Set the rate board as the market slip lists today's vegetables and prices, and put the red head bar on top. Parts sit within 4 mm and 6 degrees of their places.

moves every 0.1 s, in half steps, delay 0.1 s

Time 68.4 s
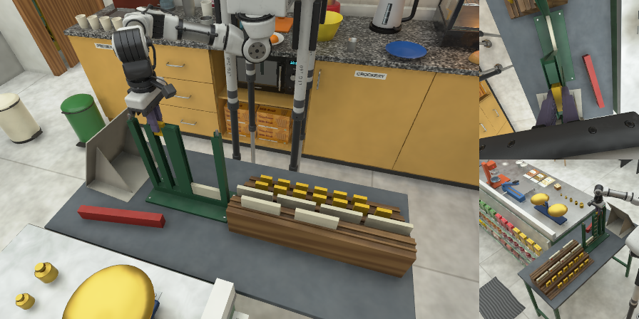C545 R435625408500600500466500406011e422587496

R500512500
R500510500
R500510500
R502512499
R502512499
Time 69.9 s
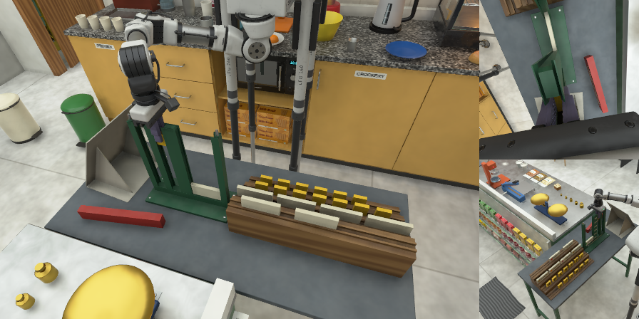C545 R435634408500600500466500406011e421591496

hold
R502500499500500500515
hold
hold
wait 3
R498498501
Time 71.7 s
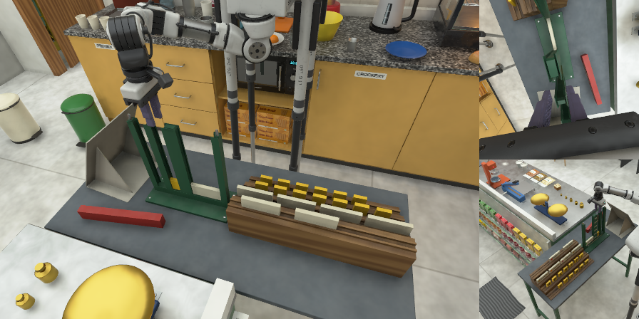C545 R435617408500600500466500406026e424583495

R498490501
hold
hold
hold
R506498498
R511494496
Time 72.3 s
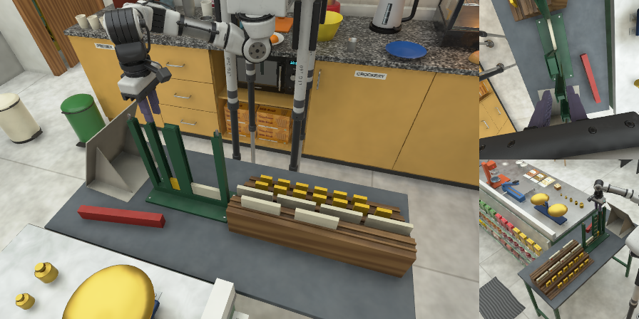C545 R435615408500600500466500406026e424582494

R521490493
R530488490
R544488487
R554488486
R568490483
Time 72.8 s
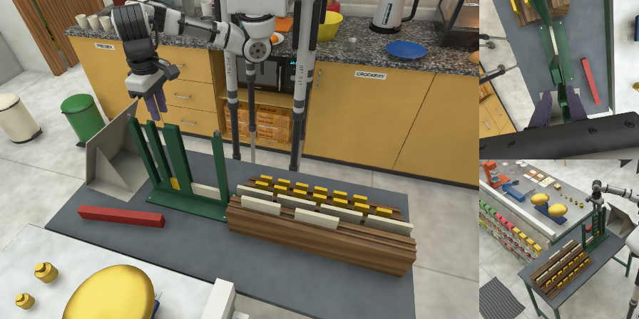C545 R441612406500600500466500406026e426580491

R580496481
R592500477
R597502474
R603502474
R604500477
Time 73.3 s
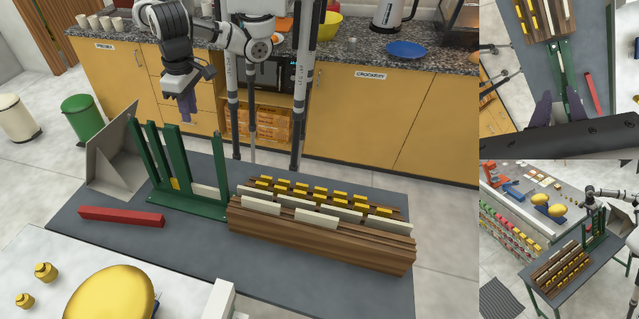C545 R463611401500600500466500406026e430576481

R604500477
R602500476
R596506478e533506434
R590510480e529518435
R582520485
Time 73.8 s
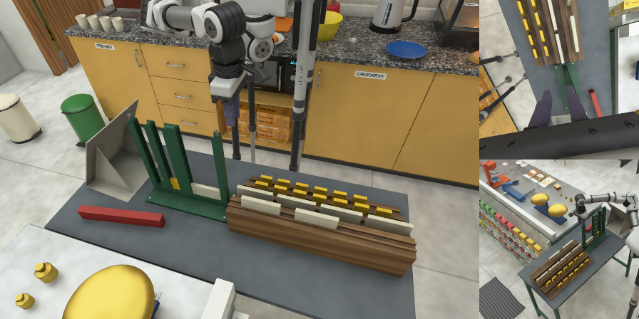C545 R490612395500600500466500406026e438573466

R575530491
R571542499
R568552502
R567564505
R568574509e515552451
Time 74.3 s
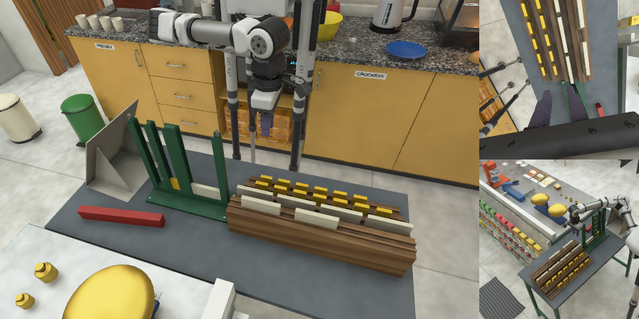C545 R510621393500600500466500406026e445576454

R568580509e516560448
R570582508e524548452
R570580508e532530457
R573580509
R573580509
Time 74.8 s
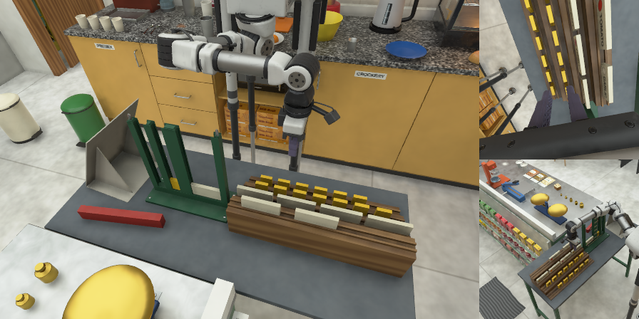C545 R529642395500600500466500406026e452587441

R571582510
R562582509
R552580510
R545580508
R537580504
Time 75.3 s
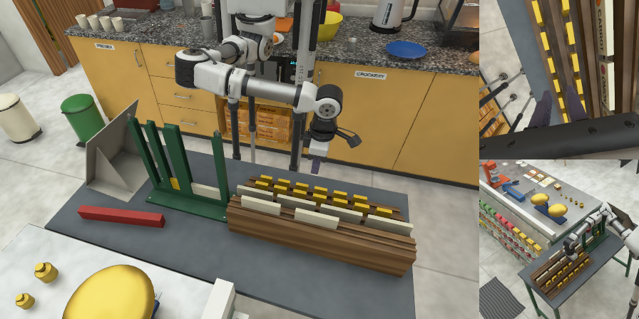C545 R546663397500600500466500406026e463595431

R526572502
R515564501
R509552501
R504544499
R502536499
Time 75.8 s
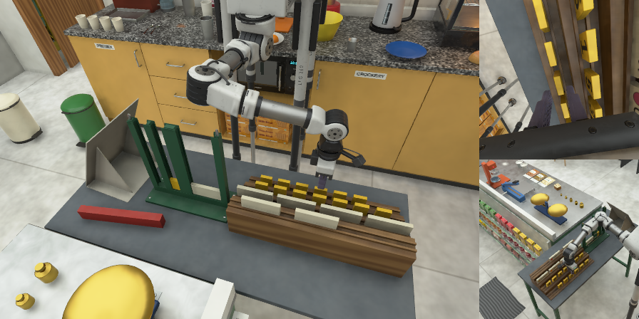C545 R553682398500600500466500406026e469605426

R500532500
R498530501
R498530501
R500524500
R500516500
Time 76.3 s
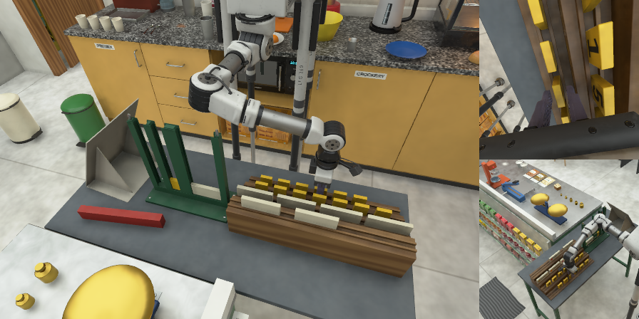C545 R553691398500600500466500406026e469609425

R500508500
hold
hold
R500500500500500500474
hold
hold
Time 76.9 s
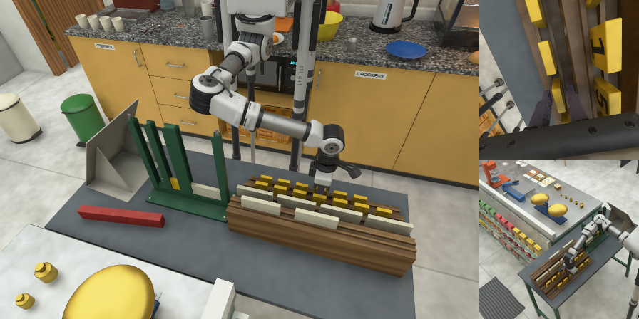C545 R553693398500600500466500406026e470610425

hold
hold
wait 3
R500494500
R500488500
R499480498
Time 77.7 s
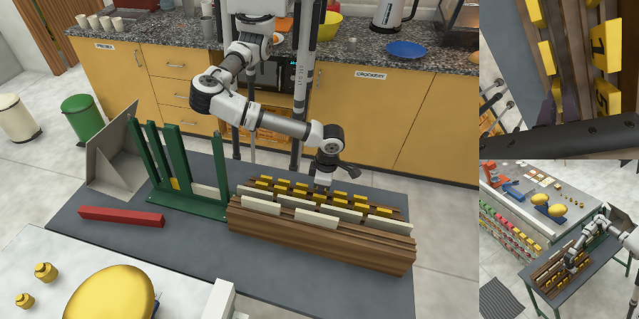C545 R553693398500600500466500406011e470610425

R499472498
R500462500
R501452502
R498440501
R494428500
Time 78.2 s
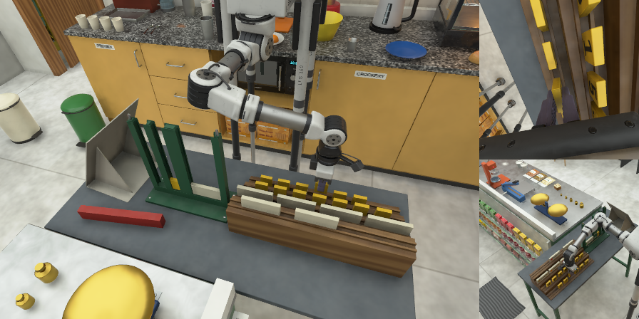C545 R553684398500600500466500406011e469606426

R487420500
R479418501
R468416498e474468522
R456416496e465466529
R446416495e461464534
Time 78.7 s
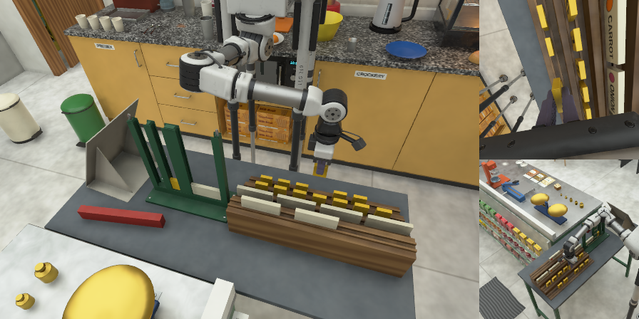C545 R548663398500600500466500406011e464595430

R435418496
R430420498
R428422499
R430422498
R429420496
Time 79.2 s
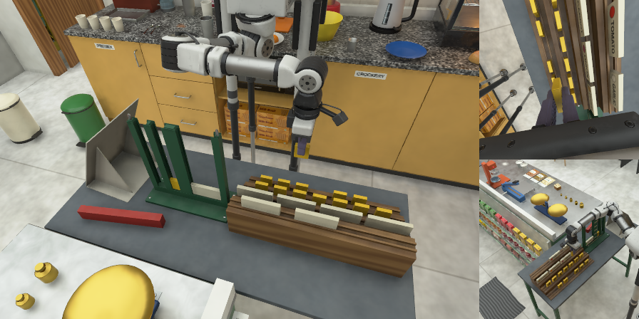C545 R531641397500600500466500406011e452586441

R429420495
R429420495
R429420496
R428422499
R422430501
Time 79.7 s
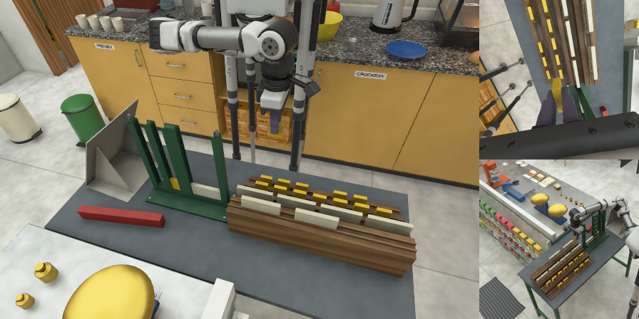C545 R512620396500600500466500406011e444579453

R419440504
R417452511
R414460514
R406472517
R400484517
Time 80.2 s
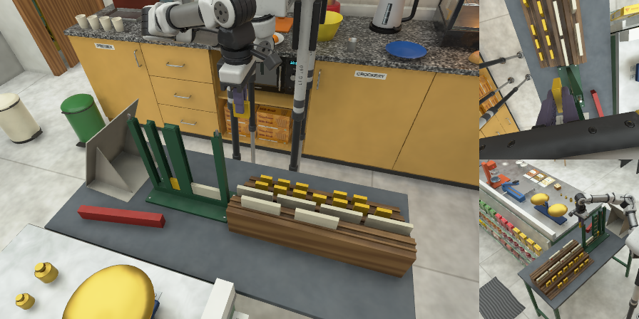C545 R491605398500600500466500406011e437576465

R399494519
R397500520e474502560
R394500523e479492568
R393500526e481498561
R394500523
